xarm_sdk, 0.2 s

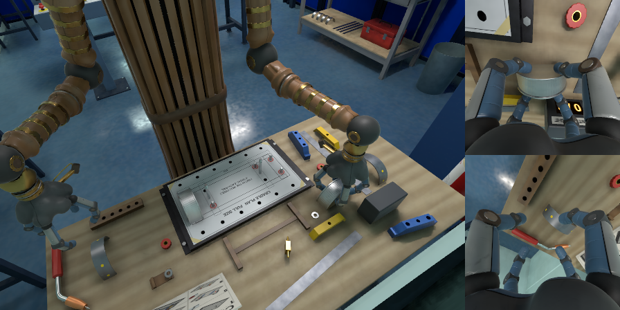R 297 -522 153, 0 0 -100, 98 -18 0, 95, tips 0 -57 179, 57 0 178, 0 58 178, -57 0 179. L 558 288 46, 0 0 -100, -77 63 0, 70, tips 0 44 178, 44 1 178, -2 -45 178, -46 -2 178. Base. Camera 839 -232 813, -60 28 -75, 48 87 -6
right.set_servo_cartesian([296.6, -522.2, 153.4, -179.9, -0.1, 79.7])
right.set_gripper_position(412)
right.move_thumb(0.0, -56.7, 178.9)
right.move_index(56.9, 0.1, 178.4)
right.move_middle(0.5, 57.7, 178.4)
right.move_ring(-57.3, -0.5, 178.8)
left.set_servo_cartesian([558.4, 288.3, 46.4, 179.7, 0.0, -129.4])
left.set_gripper_position(304)
left.move_thumb(0.0, 44.3, 178.3)
left.move_index(43.9, 1.2, 177.7)
left.move_middle(-1.7, -45.3, 178.0)
left.move_ring(-45.6, -1.6, 178.0)
base.move(0.0, 0.0, 0.0)

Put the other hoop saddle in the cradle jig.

right.set_servo_cartesian([296.6, -522.3, 153.4, -179.9, -0.1, 79.7])
right.move_index(56.8, 0.2, 178.5)
right.move_middle(0.4, 58.0, 178.5)
right.move_ring(-57.0, -0.3, 178.6)
left.set_servo_cartesian([558.5, 288.3, 54.7, 179.9, 0.1, -129.7])
left.set_gripper_position(54)
left.move_thumb(0.0, 20.0, 167.5)
left.move_index(12.8, -1.1, 163.7)
left.move_middle(0.6, -11.3, 163.0)
left.move_ring(-11.6, 0.8, 163.1)
